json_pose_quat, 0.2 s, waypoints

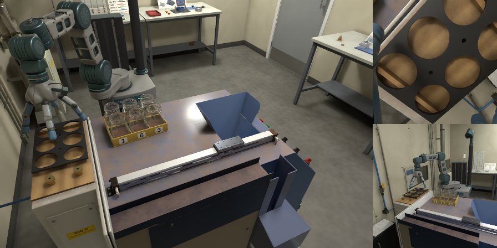R 510 -286 165, 12 0 -99, 1 -100 0, 160, tips 0 -93 158, 124 0 138, 0 93 158, -124 0 138. Base. Camera 1316 -132 696, -72 32 -62, 40 92 1
{"arm": {"position": [0.510, -0.286, 0.165], "rotation": [0.002, 0.998, 0.004, 0.061], "gripper": 0.160, "thumb": [0.000, -0.093, 0.158], "index": [0.124, 0.000, 0.138], "middle": [0.000, 0.093, 0.158], "ring": [-0.124, 0.000, 0.138]}, "base": [0.000, 0.000, 0.000]}

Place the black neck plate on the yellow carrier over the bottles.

{"arm": {"position": [0.509, -0.287, 0.160], "ring": [-0.123, 0.000, 0.138]}}
